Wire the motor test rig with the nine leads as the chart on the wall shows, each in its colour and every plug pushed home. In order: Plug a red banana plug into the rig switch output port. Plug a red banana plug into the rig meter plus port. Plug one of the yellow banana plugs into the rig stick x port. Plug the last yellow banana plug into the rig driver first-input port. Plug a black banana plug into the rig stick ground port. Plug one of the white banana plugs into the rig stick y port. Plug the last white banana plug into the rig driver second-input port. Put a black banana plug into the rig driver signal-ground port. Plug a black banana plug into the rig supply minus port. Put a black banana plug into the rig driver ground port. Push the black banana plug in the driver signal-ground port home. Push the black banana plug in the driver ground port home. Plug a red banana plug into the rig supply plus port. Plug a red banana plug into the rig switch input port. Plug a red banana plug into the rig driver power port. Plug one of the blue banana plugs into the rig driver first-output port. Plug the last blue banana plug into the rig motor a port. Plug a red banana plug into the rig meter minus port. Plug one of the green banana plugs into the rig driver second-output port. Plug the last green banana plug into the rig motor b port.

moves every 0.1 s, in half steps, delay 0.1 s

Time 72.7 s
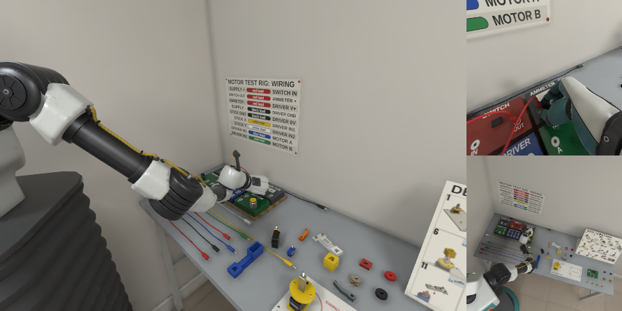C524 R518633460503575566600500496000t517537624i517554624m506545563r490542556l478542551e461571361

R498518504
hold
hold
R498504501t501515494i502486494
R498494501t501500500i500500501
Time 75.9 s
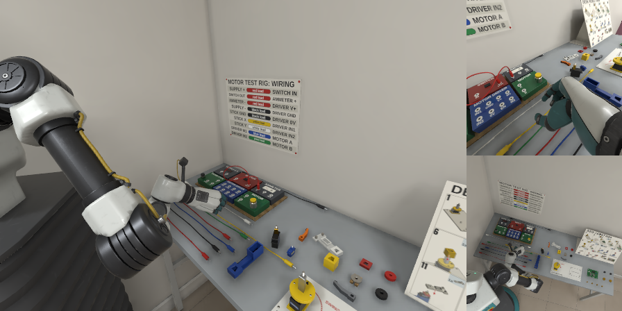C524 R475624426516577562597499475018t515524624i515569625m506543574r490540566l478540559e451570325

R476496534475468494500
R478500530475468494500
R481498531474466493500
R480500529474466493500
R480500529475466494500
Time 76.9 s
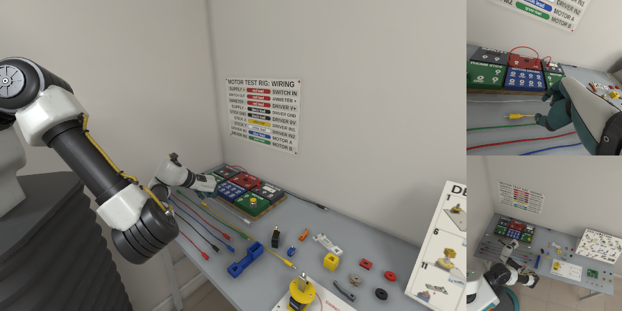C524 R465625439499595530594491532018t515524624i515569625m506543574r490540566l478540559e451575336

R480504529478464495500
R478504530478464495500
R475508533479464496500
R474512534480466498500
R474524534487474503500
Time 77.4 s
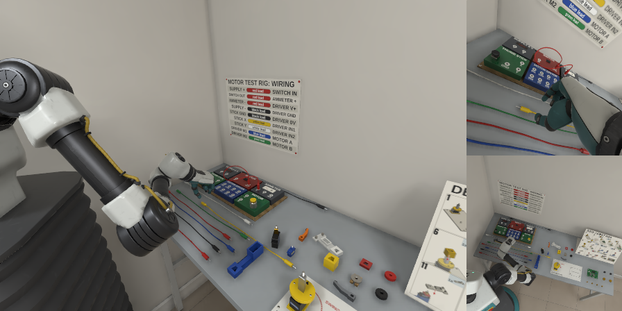C524 R460627446497599511580496560018t515524624i515569625m506543574r490540566l478540559e449579344

R479532528493484503500
R485524517498492504500
hold
R497498500
R499498498
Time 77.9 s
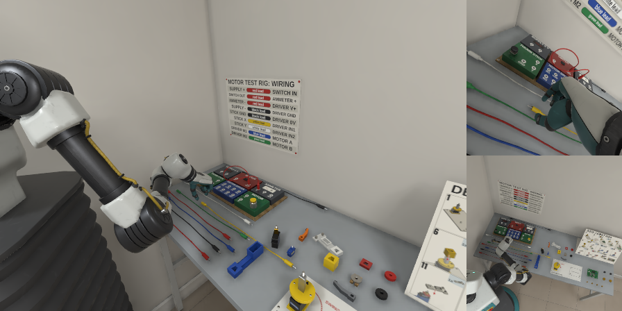C524 R457632450494600506573500568018t515524624i515569625m506543574r490540566l478540559e444582349

hold
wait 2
R500510500t500504500i500497500
R501524502
R501534502499500498500t500504500i500496500
R500534500t499503500i499496500
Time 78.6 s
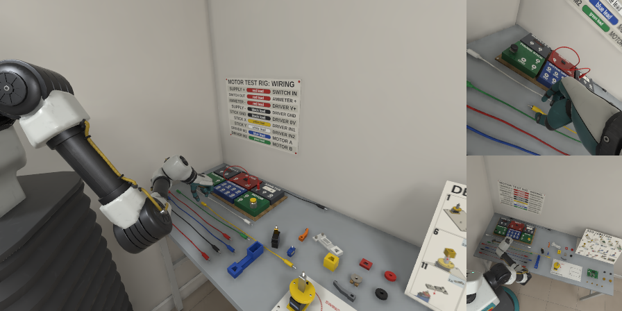C524 R457635450494600506573500568014t516526624i516567625m506543574r490540566l478540559e443583349

R500530500t499503500
R499526498t500503500i500496500
R498518501t500503500i500496500
R497512500t500503500i500496500
Rt500503500i501496500
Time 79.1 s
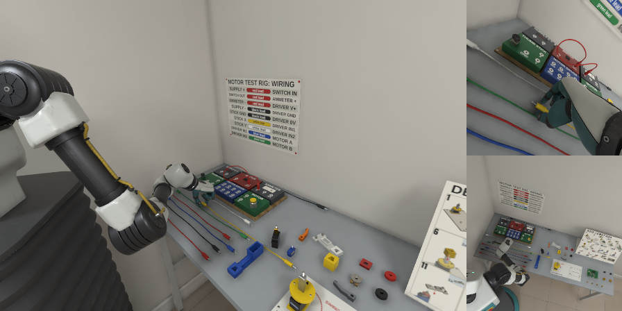C524 R458642450495600506573500568007t515531624i515562625m506543574r490540566l478540559e439585350

Rt500504500i500496500
R497506497t500504500i501495500
R497502497t500504500i501494500
Rt500504500i501493500
R496500498t500500499i500496499
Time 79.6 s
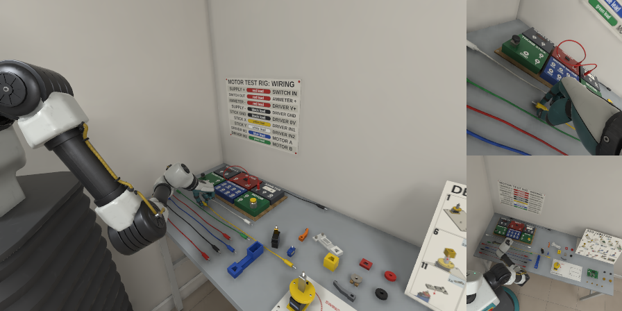C524 R458641450495600507573499568001t515535624i516559626m506544574r490540566l478540559e439584350

Rt500504498i501493497m500500499r500500499
Rt501509497i502490496m500500497r500500497l501500497
R499496498
R499494498i501492497m500500497r500500497
Rm500500497r500500497l501500498
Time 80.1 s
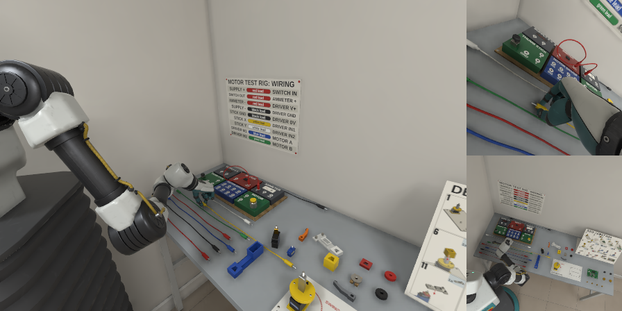C524 R458642450494600506574500568000t515535624i516556626m506544572r490540564l479540557e439584350

Rm500500497l500500498
Rm500500497r500500497l500500498
Rm500500497r500500497l500500498
hold
R492494506m500500497r499501497l500501498
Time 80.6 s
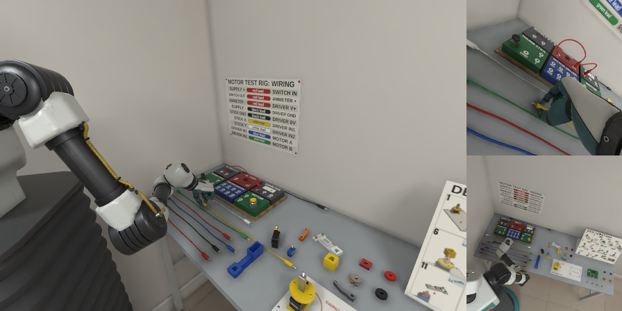C524 R458641450494600506574500568000t515536624i516557625m506544567r491540560l479540554e440584350

R486490514503500500500
R468488534m500500497l500501498
R449492554503502500500
R431496574m500501498r500502499l500501499
R424500581499502498500
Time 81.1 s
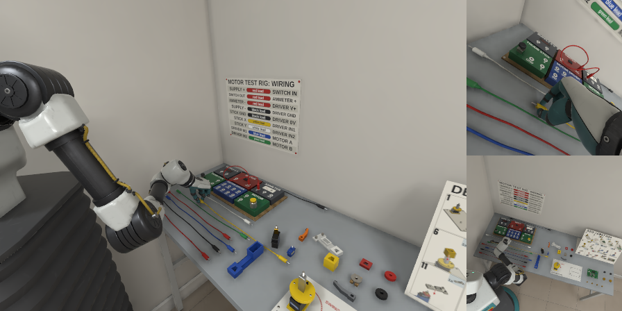C524 R453640456494600508574499568000t515536624i516557625m507544564r490541557l478541551e434587355

R429502575497502497500
R442502559
R460504540
R476504524500500500500
R487506513500500503500
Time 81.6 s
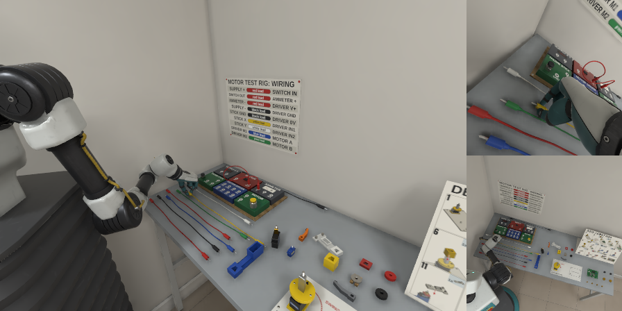C524 R438641472495600506575499566000t515536624i516557625m507545563r490542556l478542551e416590372

hold
hold
hold
Rt501504499i501496499
Rt500499500i500499500
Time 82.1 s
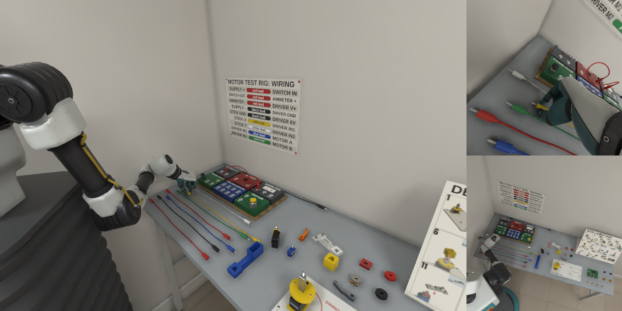C524 R436642474494600506575500566000t515536624i516556625m507545563r490542556l478542551e414590374

Rt500498500i500502500
Rt500496500i499504500
Rt500490500i499512500m500500502r500499502l500499501
Rt500489500i499515500m500497504r500497503l501497503
Rt500489500i499515500m500500505r500499506l501498505
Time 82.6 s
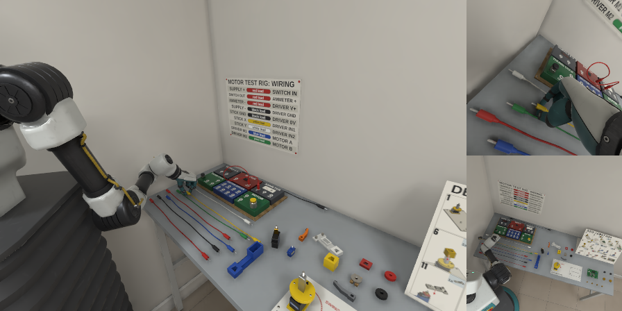C524 R436642474494600506575500566007t515530624i516559625m507545563r490542557l478541551e414590374

Rt500495500i499511500m500498505r500499504l500499503
Rt500499500i499507500m500500506r500500503l500500502
Rt500502500i500502500m500500506r500500505l500500504
Rt501506500i501498500r500500504
Rt501511498i501492499m500501499r500501500l501500501
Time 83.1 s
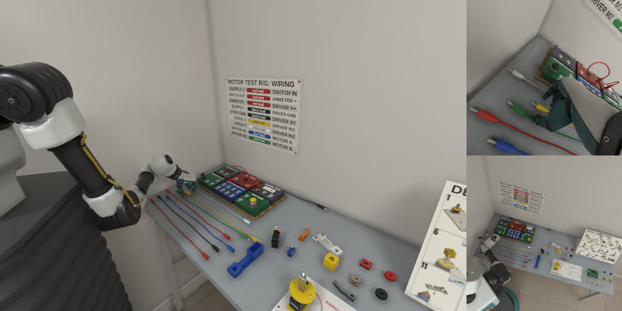C524 R436642474494600506575500566023t515521624i515575625m507543572r490540563l478539557e414590374

Ri501491499m500500497r500500497l501501497
Rm500500497l501501497
Rt500504500i500496500m500500497r500500497l501500498
Rt500501500i500497500m500500497r500500497l500500498
R499484496502500499500t499492502i499504502m500500502r500500502l500499503
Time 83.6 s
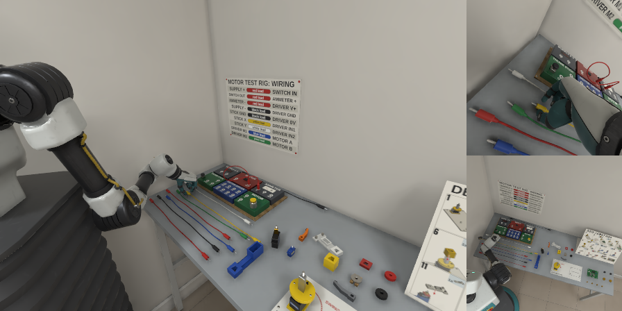C524 R437642474494600506575500566008t516532623i516566624m507544570r490540562l479540556e414590374

R502460493502500496500i499506502m499501504l500499503
R520444477502500493500i499504501
R544444452500502490500m500500502r500500502l500500502
R563462426496502488500m500500502r500500502
R574474417492502486500
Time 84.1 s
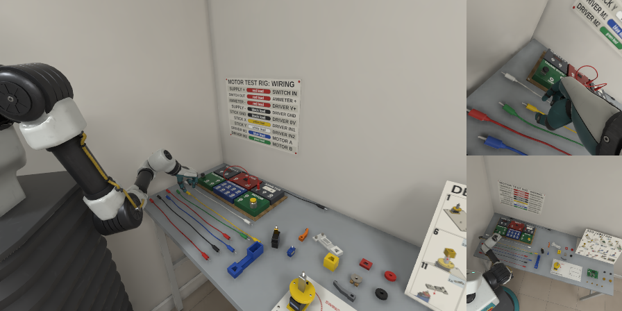C524 R442633467499600507575496566018t515525624i515570626m506544572r490540565l479539559e421590365

R577484414489500486500m500500502
R576488416489500486500
R574492417487500487500
R574492417486500486500
R576492416485500484500
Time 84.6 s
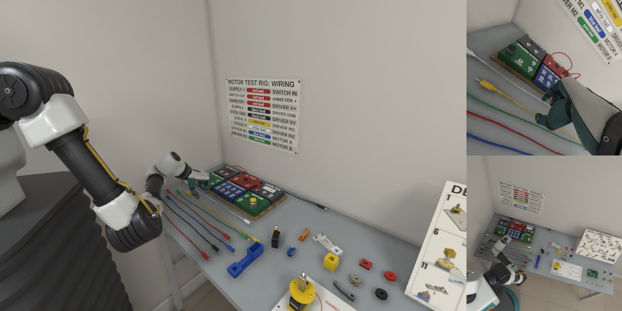C524 R459630448509600499575494566018t515524625i515570626m506544574r490540566l479539559e438585351

R576492416483500485500
R577492417482500484500
R576492419481500482500
R574492420479502481500
R574492420478502482500
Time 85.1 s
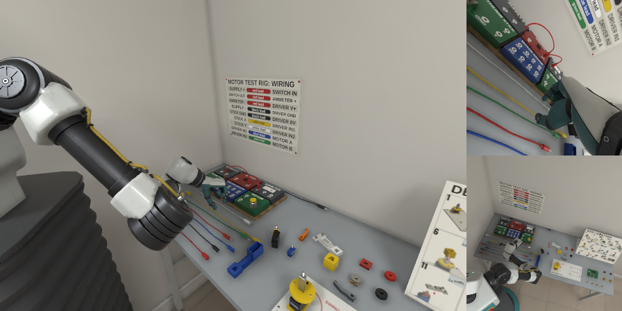C524 R479629427522596485574493567018t515524625i515570626m506544575r490540566l479539559e460568338

R574492420478502482500
R576492419475500482500
R574496420475502482500
R574500423476502483500
R566508432481502489500
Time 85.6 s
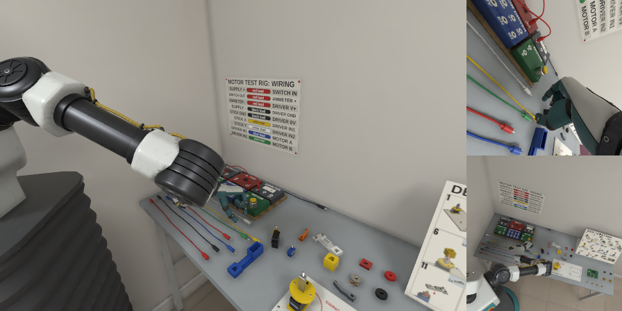C524 R498628406535588467573495568018t515524625i515570626m506544575r490540566l479539559e478543337

R550518450489502499500
R527520470495502504500
R510512487
hold
hold
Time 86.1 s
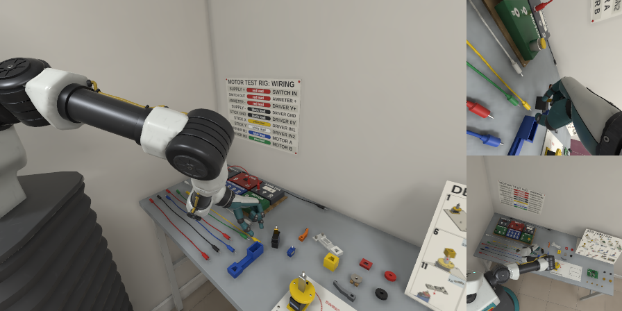C524 R509632394537584459574499567018t515524625i515570626m506544575r490540566l479539559e482534340

hold
hold
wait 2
R498508501493500495500t500506500i500493500
R497520503486500488500
R494530502482500484500i500493500
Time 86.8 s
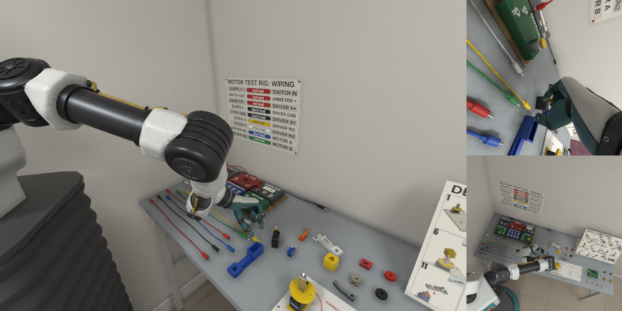C524 R509632394538583459574499567016t515525625i515569626m506544575r490540566l479539559e481537338

R493530503479500481500t500505500i501493500
R494534505475500479500t500504500i501493500
R492536506478500482500t500505500i501493500
R493532503t500505500i501493500
R496522501496498495500t500505500i501493499
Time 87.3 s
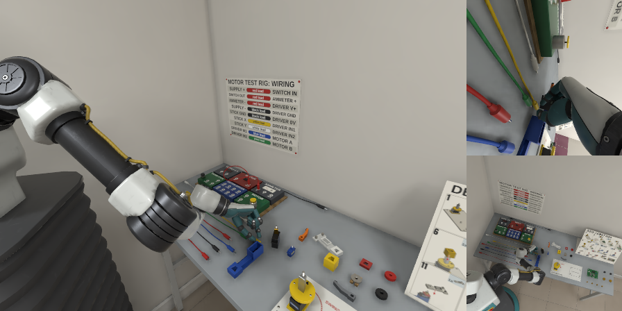C524 R508640395549568445575501567002t515534625i516557626m506544575r490540566l479539559e460567334

R497514500t500501500i500496499
R499510498t502506498i501492497m500500499r500500499l500500499
Rt503511496i502488496m500500497r500500497l501500497
R499508498
R499504498m500500497r500500497l501501497
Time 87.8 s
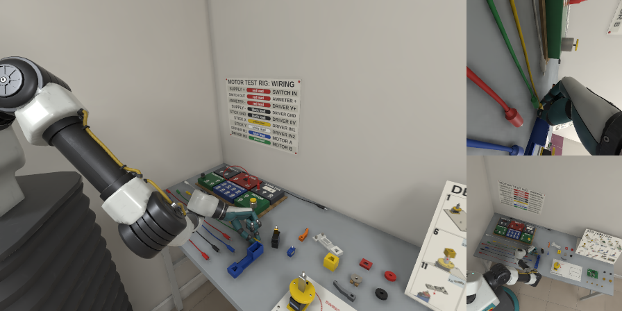C524 R508642395551565444574500567000t513535625i516556626m506544573r490540565l479539558e456571336

R497502497m500500497r500500497l501500497
hold
R497502497t504509498m500500497r500500497l500500498
hold
Rm500500497r500501497l500501498
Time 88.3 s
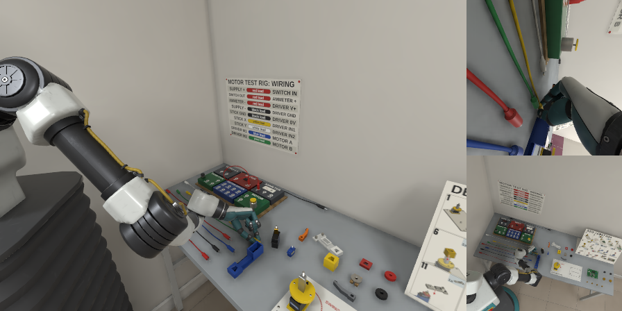C524 R508642395551565444574500567000t513535624i516556627m506544569r491540560l479539554e456571336

R499498498500502500500
R497474500499500496500m500500497
R497446500498500488500m500500497r499501499l500501499
R494412502500498477500
R488392504502498468500
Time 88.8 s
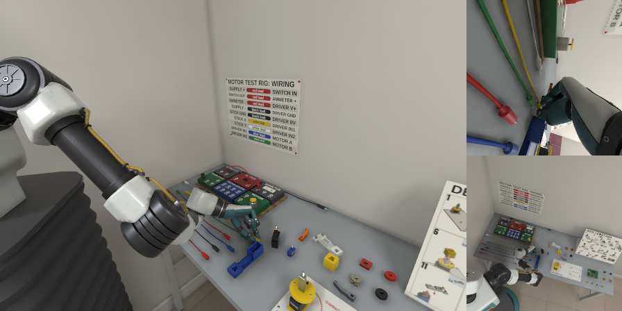C524 R508636395554562444574497567000t516534625i516555626m506544564r490541557l479541552e459567334

R480384511504496463500i501490497m500501499r500501499l500501499
R475384517505496462500
R469386525507494464500
R463388530511494466500
R458392534513494469500
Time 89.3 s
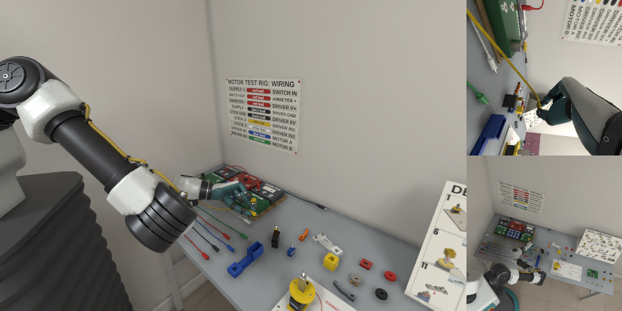C524 R504609398572547449567473569000t516534625i516555626m506545563r490542556l478542551e463563332

R456392538515492470500
R456392538514492473500
R455392536516492475500
R453394538518490475500
R455394539518490475500
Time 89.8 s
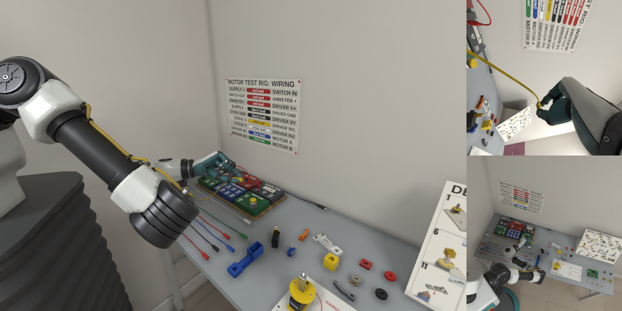C524 R495585406583536458555452569000t516534625i516555626m506545563r490542556l478542551e463564335

R456394538518490478500
R456394538519490479500
R456394535519488479500
R459392533519490479500
R464388529519490479500t501510497r500501499
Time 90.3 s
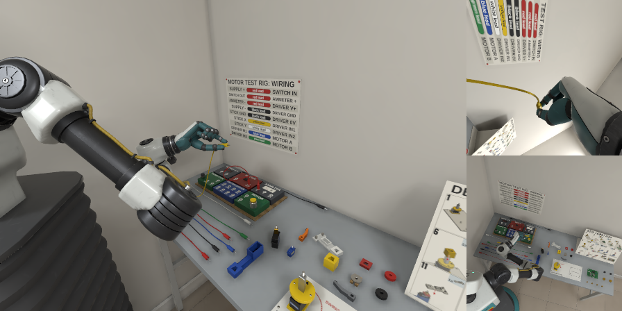C524 R484557416593524472537431563000t516534625i516554626m506545563r490542556l478542551e463567344

R470390524521492481500
R477402519522492485500
R482426512522494492500
R489486506522496508500
R495544504523498522500
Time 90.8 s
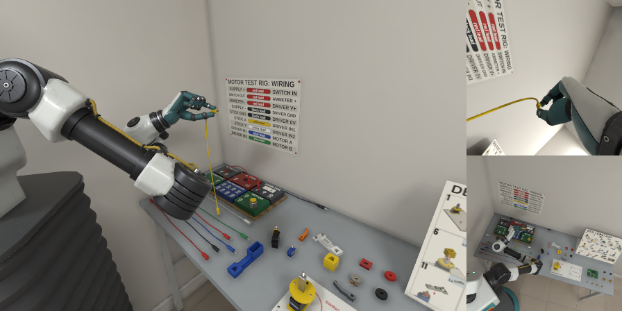C524 R480535421597518481525419552000t515534625i516554626m506545563r490543556l478542551e468563352

R497574505525500531500
R490572510526500533500
R485566520525498531500
R480558526524496530500
R484538521516496520500
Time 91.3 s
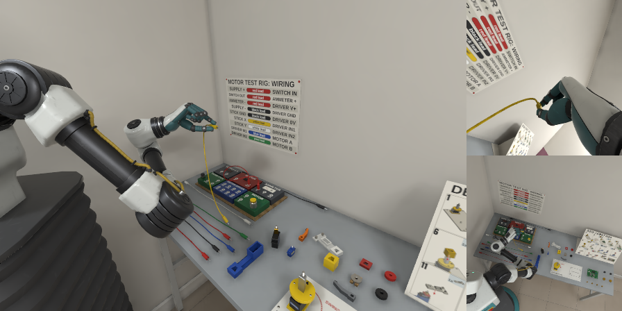C524 R478552423589545489545417534000t515534625i516555626m506545563r490543556l478542551e451578352

hold
hold
hold
hold
R485518517509498511500t500510497i502490496
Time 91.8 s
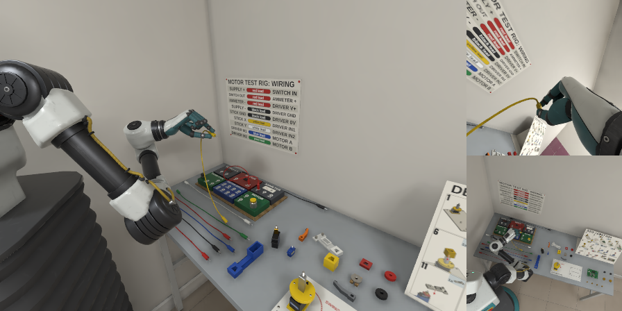C524 R476556425586551493550419530000t515534625i516555626m506545563r490543556l478542551e448580352

R475538533520496522500
R467552545527494530500
R465552546527492530500
R465552549527492530500
R469554551528494531500
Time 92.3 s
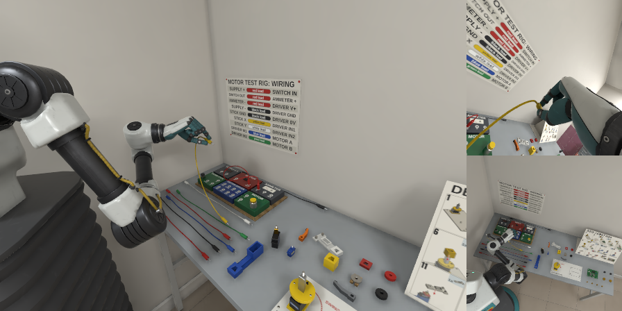C524 R471565433576565505563425520000t514534625i517554626m506545563r490543556l478542551e436586356

R473554555528494531500
R479556560528494531500
R487556567527494530500
R495556571527494530500
R505552576528494529500
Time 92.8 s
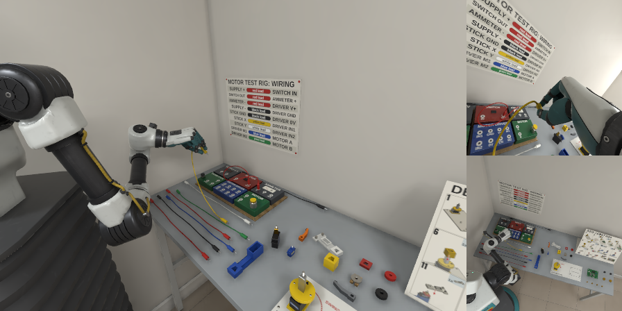C524 R465580448557578525580440507000t514534625i517554626m506545563r490543556l478542551e426589361

R513550580529494530500t502510497i501491497
R517548581529494530500
R518550580527496530500
R520550576527496530500
R519554572525496531500
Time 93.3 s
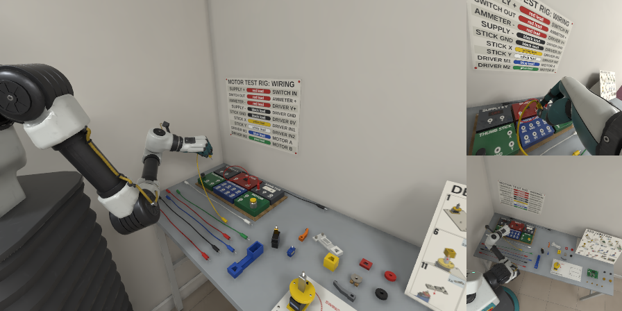C524 R468594468535581546592461499000t514535625i516555626m506545563r490543556l478542551e430588369

R516562561525496534500
R513570551523498535500
R513582536522498534500
R510586522517498530500
R503580507508498522500
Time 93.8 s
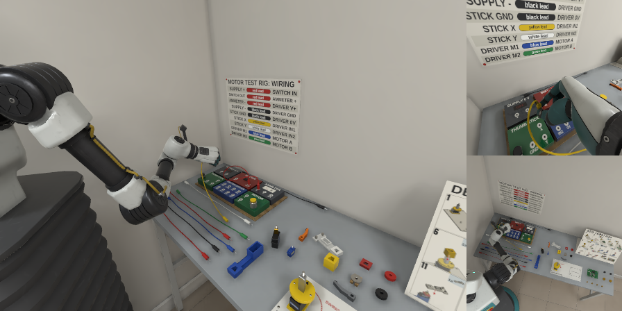C524 R471610484512577563599489496000t514535625i516555626m506545563r490543556l478542551e434585375

R500562500501498514500
R497534497
R497512497t503510497
hold
hold
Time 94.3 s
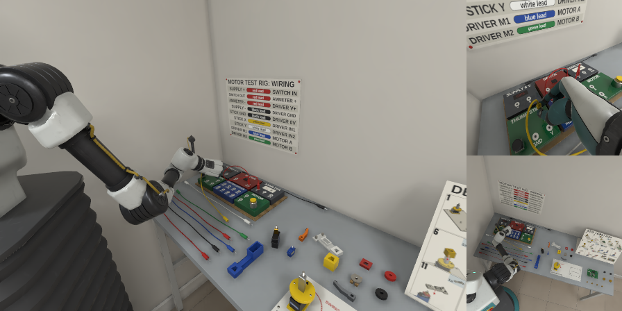C524 R472624485502575566600500496000t515535625i516555626m506545563r490543556l478542551e433585374

hold
hold
hold
R500508497503502500500t502514495i502487495
R502518496504502499500
R502524496t502514495
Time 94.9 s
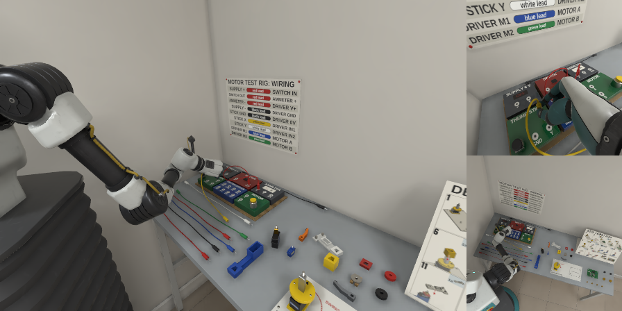C524 R472624485502575566600500496000t515535625i516555626m506545563r490543556l478542551e433585374

R500518497i503486495
R499512498
R497510500
R497508500
R499508498
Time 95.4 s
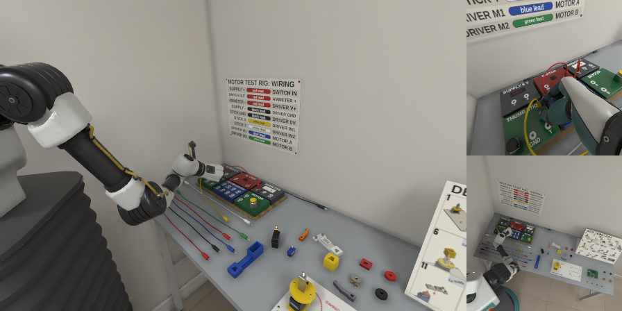C524 R472629484503574567600500496000t516536624i518555626m506545563r490543556l478542551e432586374

hold
hold
hold
R497506500t502521492i502478490r500500501l500500501
R497510500t504530487i504469484
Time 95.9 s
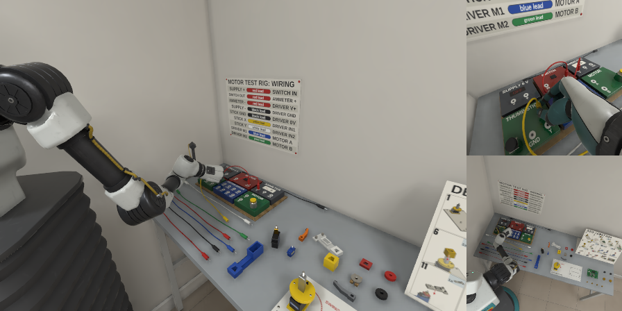C524 R472630484503574567600500496000t516536624i518555626m506545563r490543556l478542551e432586374

R497514500t504530486i505469483
R497518500
R496518498r499500499l500500499
R496522498
R497518505t503522490i505476487
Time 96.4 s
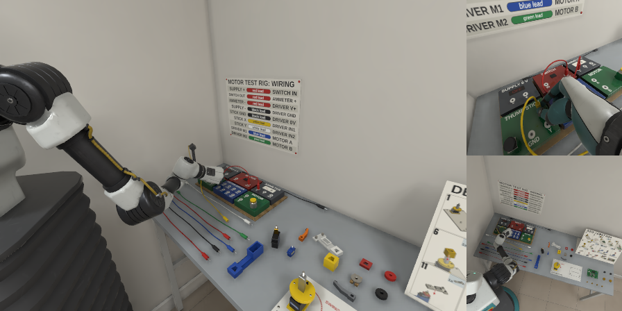C524 R472632483503574567600500495000t516542622i517549624m506545563r490543556l478542551e431586374

R496512508
R495512507t500498503i499505502m500498511r501498510l501497509
Rt500499502
hold
Rt501503499i502489496
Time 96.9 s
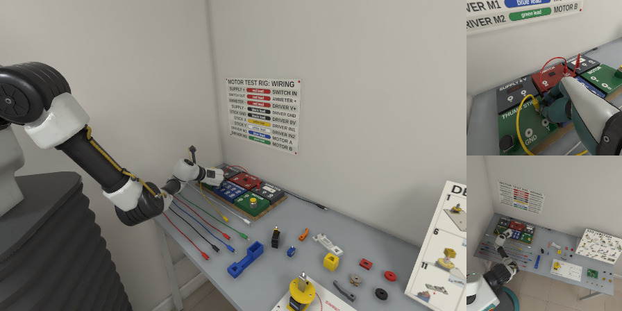C524 R472633483503574567600499496000t514545623i516555626m506543571r490540563l478539557e431586375

Rt501504499i502487496m500501498r500500499l500501499
Ri502486495m500500497r500500498l501500498
R498506504t501501499i501491497m500500498
R497498500t501491501i500502499m500500501r499500500l501500500
R497494500t501484501i499511499m500500503r499500502l500500502
Rt501483502i499512500r500500502
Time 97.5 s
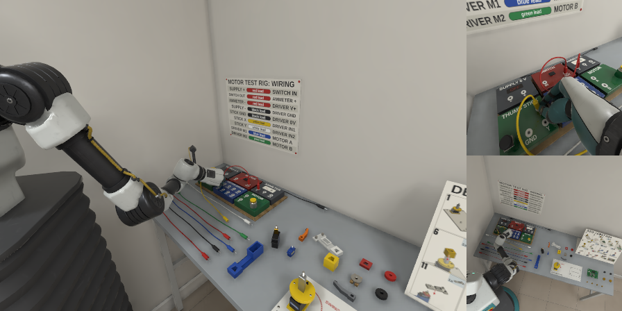C524 R472633483503574567600500496000t514542622i516555626m506543572r490541564l479539558e431586374

R497488505497500500500t500485501i499510500
R497480513t500494501
R497480513497500500500t500499500
R499490506
hold
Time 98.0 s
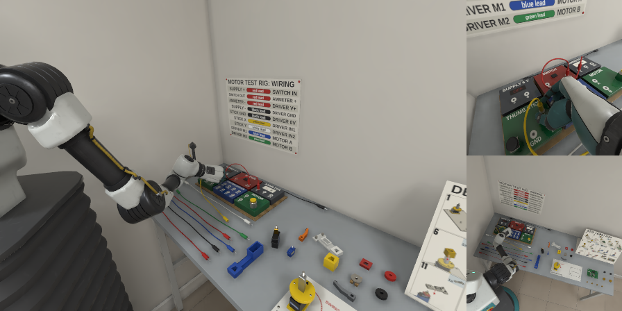C524 R472631485503576565600500496014t515526624i515566625m506543574r490541566l479539560e431586376

hold
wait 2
R498494501t500503500i500497500
Rt500504500i500496500
Rt500504500i500496500
Rt499504500i500496500
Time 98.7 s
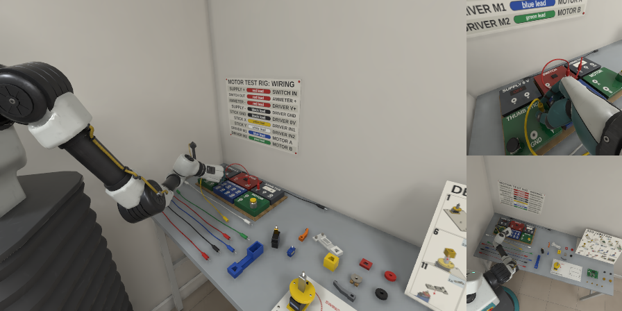C524 R472631485503576565600500496009t515529624i515563625m506543574r490541566l479539560e431586376

Ri500496500
Rt500503500i501495500
Rt500504500i500495500
Rt500504500i500495500
R499496498t501505499i501494498
